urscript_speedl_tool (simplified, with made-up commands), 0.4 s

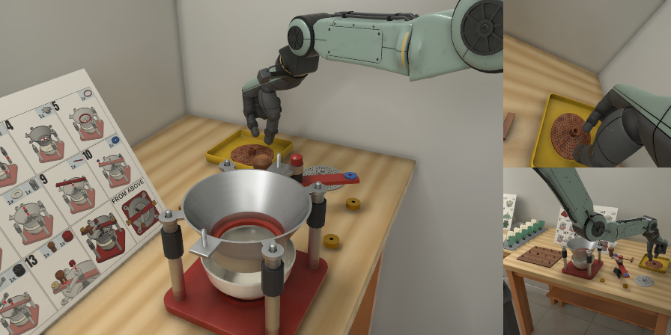R 15 413 869, 0 100 0, -57 -1 82, 13, tips 20 33 149, 21 79 150, 8 52 81, -14 50 73. Base. Camera 482, -1 50 87, 100 2 0

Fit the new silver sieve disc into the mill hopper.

speedl(in_tool([-0.085, -0.205, -0.002, 0.02, 0.00, 0.15]), a=5)
rq_move(203)
set_thumb([0.000, -0.007, 0.000])
set_index([0.000, 0.008, 0.000])
set_middle([0.000, 0.006, 0.012])
set_ring([0.000, 0.001, 0.008])
set_base([0.000, 0.000, 0.000])
